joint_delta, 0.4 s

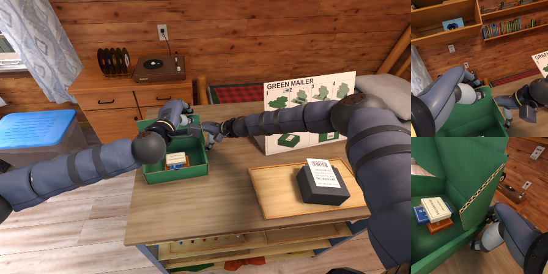R joints 85 33 -124 75 11 4 100, 650 -113 50, 8 35 -93, 83 49 26, 60, tips 15 9 124, 21 85 125, 3 85 125, -13 85 122, -28 87 109. L joints 68 26 -82 111 0 -60 101, 583 -69 252, 47 -51 -72, -83 2 -56, 0, tips 15 -40 125, 21 -56 126, 4 -54 126, -12 -55 122, -28 -54 109. Torso joints 759. Base. Head -12 46. Camera 129 -17 632, 68 -15 -72, -22 -98 0

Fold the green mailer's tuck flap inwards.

R501500500501500500500500t500500500i500500500m500500500r500500499l500499500 L489502497507465499505499t504467483i499516492m501509495r501505498l501502499 B500500500
